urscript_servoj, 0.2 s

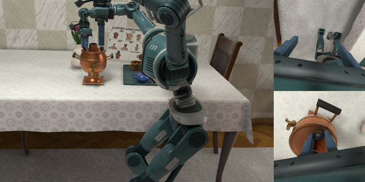R joints -35 128 17 69 -53 81 -41, 470 -524 1023, 0 0 -100, 57 -83 0, 29. L joints -13 144 46 95 145 -101 40, 352 224 1230, 0 0 -100, 0 -100 0, 110. Torso joints 341. Base. Camera 334 1353 1466, -11 -92 -37, -99 9 5
servoj([-0.6045, 2.2268, 0.2925, 1.2017, -0.9261, 1.4190, -0.7236]) # right
rq_move(187) # right
servoj([-0.2234, 2.5049, 0.8030, 1.6601, 2.5316, -1.7634, 0.6975]) # left
rq_move(0) # left
set_torso([0.341])
set_base([0.000, 0.000, 0.0000])

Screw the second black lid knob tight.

servoj([-0.6053, 2.2249, 0.2963, 1.2007, -0.9291, 1.4198, -0.7481]) # right
